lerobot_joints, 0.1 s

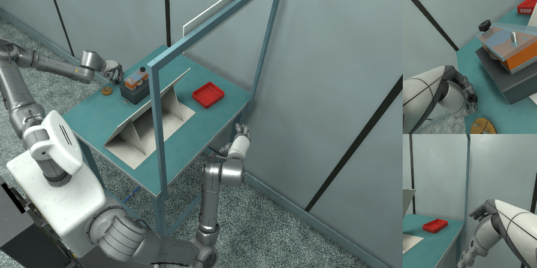R joints 27 24 -3 129 38 -74 41, 645 -167 164, 34 63 -70, 89 2 45, 104, tips 9 -10 133, 25 112 135, 7 113 135, -11 113 131. L joints 76 99 -104 116 47 -35 74, 582 528 26, 0 0 -100, -98 -20 0, 18, tips 16 -32 134, 25 -67 135, 6 -65 135, -11 -46 60. Torso joints 639. Base. Camera -19 -591 1220, 45 39 -80, 70 -71 5
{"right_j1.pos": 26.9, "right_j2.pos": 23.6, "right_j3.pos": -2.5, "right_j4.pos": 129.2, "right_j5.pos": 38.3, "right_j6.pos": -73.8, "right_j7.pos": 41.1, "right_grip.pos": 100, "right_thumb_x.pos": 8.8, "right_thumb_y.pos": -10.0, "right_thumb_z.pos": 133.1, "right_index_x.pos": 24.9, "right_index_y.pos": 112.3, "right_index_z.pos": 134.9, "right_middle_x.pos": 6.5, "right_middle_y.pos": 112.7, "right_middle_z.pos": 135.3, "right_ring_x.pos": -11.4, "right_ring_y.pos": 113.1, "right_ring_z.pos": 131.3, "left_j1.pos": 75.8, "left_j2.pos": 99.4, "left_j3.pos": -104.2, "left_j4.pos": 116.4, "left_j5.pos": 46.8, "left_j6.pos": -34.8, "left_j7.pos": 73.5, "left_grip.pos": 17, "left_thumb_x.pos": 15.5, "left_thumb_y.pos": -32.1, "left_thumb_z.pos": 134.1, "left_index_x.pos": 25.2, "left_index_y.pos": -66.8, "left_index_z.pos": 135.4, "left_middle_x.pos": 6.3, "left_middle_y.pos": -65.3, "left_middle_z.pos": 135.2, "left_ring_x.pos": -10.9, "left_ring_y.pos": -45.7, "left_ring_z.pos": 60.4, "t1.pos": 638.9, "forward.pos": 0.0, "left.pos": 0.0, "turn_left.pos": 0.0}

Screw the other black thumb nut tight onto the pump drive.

{"right_j1.pos": 26.9, "right_j2.pos": 23.6, "right_j3.pos": -2.5, "right_j4.pos": 129.2, "right_j5.pos": 38.3, "right_j6.pos": -73.8, "right_j7.pos": 41.1, "right_grip.pos": 100, "right_thumb_x.pos": 8.8, "right_thumb_y.pos": -9.9, "right_thumb_z.pos": 133.1, "right_index_x.pos": 24.9, "right_index_y.pos": 112.2, "right_index_z.pos": 134.9, "right_middle_x.pos": 6.5, "right_middle_y.pos": 112.7, "right_middle_z.pos": 135.4, "right_ring_x.pos": -11.4, "right_ring_y.pos": 113.0, "right_ring_z.pos": 131.4, "left_j1.pos": 80.1, "left_j2.pos": 101.6, "left_j3.pos": -102.3, "left_j4.pos": 118.0, "left_j5.pos": 54.9, "left_j6.pos": -38.7, "left_j7.pos": 66.8, "left_grip.pos": 3, "left_thumb_x.pos": 17.1, "left_thumb_y.pos": -49.2, "left_thumb_z.pos": 128.7, "left_index_x.pos": 23.7, "left_index_y.pos": -57.0, "left_index_z.pos": 132.4, "left_middle_x.pos": 5.9, "left_middle_y.pos": -56.9, "left_middle_z.pos": 131.4, "left_ring_x.pos": -10.8, "left_ring_y.pos": -45.9, "left_ring_z.pos": 60.2, "t1.pos": 639.0, "forward.pos": -0.1, "left.pos": 0.0, "turn_left.pos": 0.0}
